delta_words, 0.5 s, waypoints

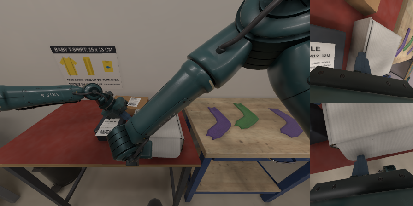R -62 377 241, 2 90 44, 100 -1 -3, 0. L -124 336 396, 55 81 20, 83 -55 -3, 0. Base. Head 0 32. Camera 430, 0 52 85, 100 0 0

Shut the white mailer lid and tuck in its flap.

R down 2 away 9 tipaway 1 open 2 L right 1 down 12 near 1 tipnear 1 tipleft 1 B500500500 E501501
